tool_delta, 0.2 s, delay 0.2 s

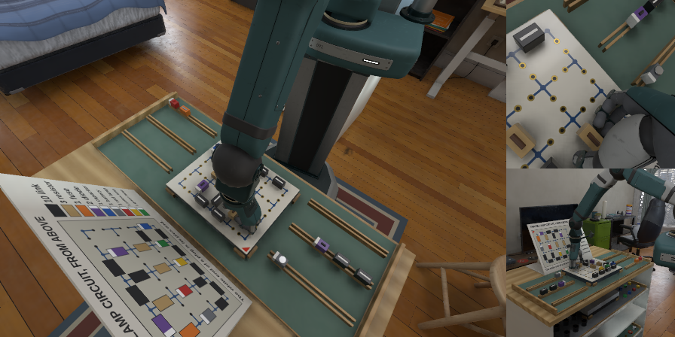R -27 536 246, -49 80 34, 65 60 -46, 22, tips 15 38 124, 23 74 99, 5 75 104. Base. Camera 599, 4 83 56, 100 -5 0

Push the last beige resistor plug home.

R499495486500500500499t500500500i500501500m500499500 B500500500
